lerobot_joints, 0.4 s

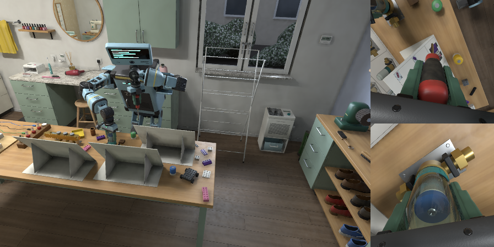R joints 117 7 -108 72 -80 74 -101, 544 -9 111, 0 0 -100, -27 -96 0, 56. L joints 135 39 -84 110 114 -103 -50, 412 157 362, 0 0 -100, -82 58 0, 29. Torso joints 445. Base. Camera 1727 797 1057, -84 -18 -52, -23 97 3
{"right_j1.pos": 116.6, "right_j2.pos": 6.6, "right_j3.pos": -108.4, "right_j4.pos": 72.3, "right_j5.pos": -80.2, "right_j6.pos": 74.5, "right_j7.pos": -100.7, "right_grip.pos": 51, "left_j1.pos": 135.1, "left_j2.pos": 38.6, "left_j3.pos": -84.0, "left_j4.pos": 109.8, "left_j5.pos": 114.1, "left_j6.pos": -102.5, "left_j7.pos": -50.5, "left_grip.pos": 26, "t1.pos": 444.8, "forward.pos": 0.0, "left.pos": 0.0, "turn_left.pos": 0.0}

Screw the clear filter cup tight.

{"right_j1.pos": 118.6, "right_j2.pos": 6.1, "right_j3.pos": -111.5, "right_j4.pos": 72.7, "right_j5.pos": -77.3, "right_j6.pos": 72.3, "right_j7.pos": -51.0, "right_grip.pos": 42, "left_j1.pos": 135.2, "left_j2.pos": 38.6, "left_j3.pos": -84.0, "left_j4.pos": 109.9, "left_j5.pos": 114.2, "left_j6.pos": -102.6, "left_j7.pos": -50.4, "left_grip.pos": 0, "t1.pos": 444.6, "forward.pos": 0.0, "left.pos": 0.0, "turn_left.pos": 0.0}
